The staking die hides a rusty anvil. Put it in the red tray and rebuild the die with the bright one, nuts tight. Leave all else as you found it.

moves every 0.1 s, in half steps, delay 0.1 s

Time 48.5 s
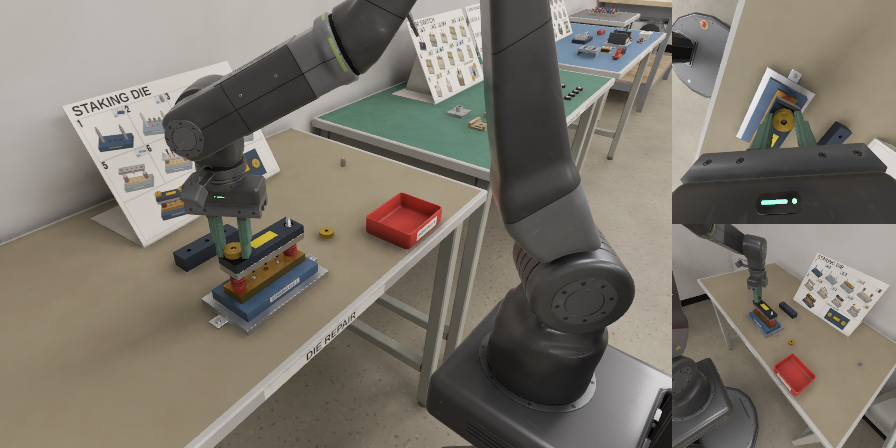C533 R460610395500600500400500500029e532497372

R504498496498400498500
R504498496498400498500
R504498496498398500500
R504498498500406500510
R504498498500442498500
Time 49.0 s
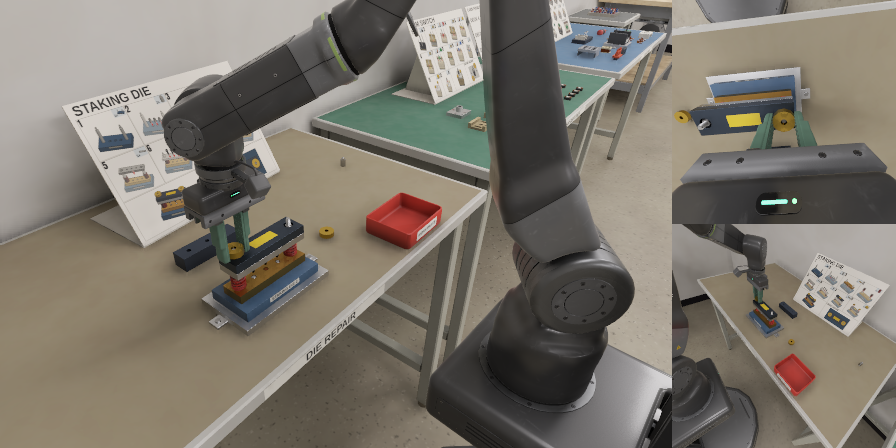C533 R460610395500600500444500417029e532497372

hold
hold
R504498498500508500500
R502498500500544500500
R502500500500582500500
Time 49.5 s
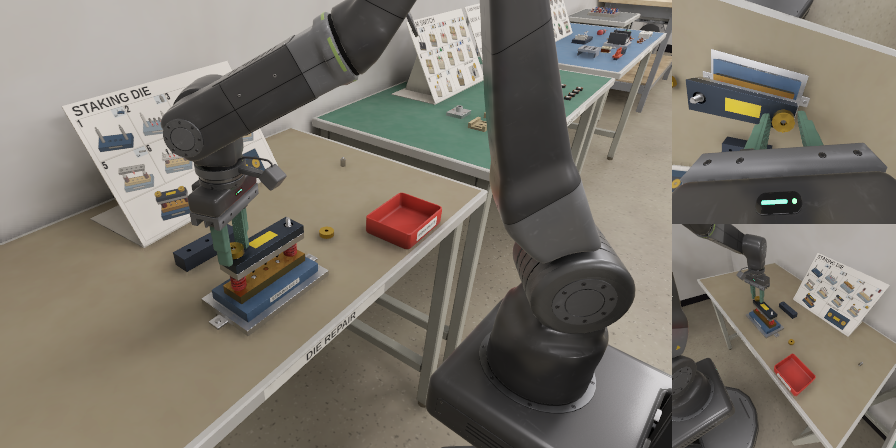C533 R461610395500600500465500406039e532497371

R502500500500600500500
R502498500500602500500
R502498500500602500500
R504498500500602500500
R504498500500602500500
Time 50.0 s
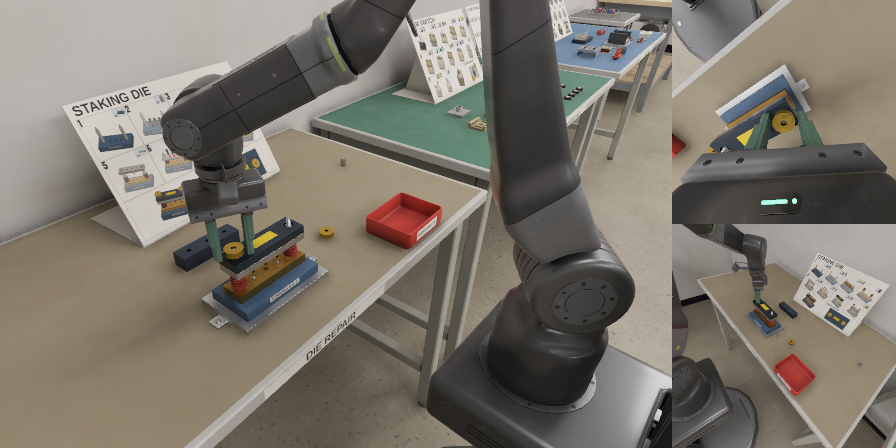C533 R460610395500600500405500469039e532497372

R502498500500602500500
R502500500502602500500
R502500500502602500500
R502498500500602500500
R502498500500602500500
